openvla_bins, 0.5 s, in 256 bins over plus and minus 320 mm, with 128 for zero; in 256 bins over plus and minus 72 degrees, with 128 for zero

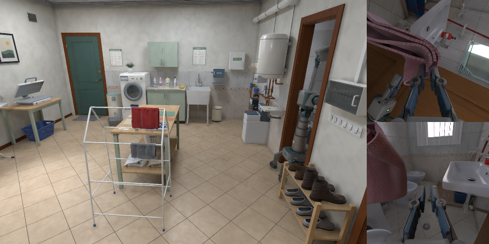R 2105 -96 2584, 96 -9 26, 27 31 -91, 10. L 2136 -265 2686, 71 60 -37, 47 -79 -38, 9. Base. Camera 1711, 0 -95 -32

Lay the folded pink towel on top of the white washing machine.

128 128 128 128 128 128 27 128 128 128 128 128 128 13 136 128 128
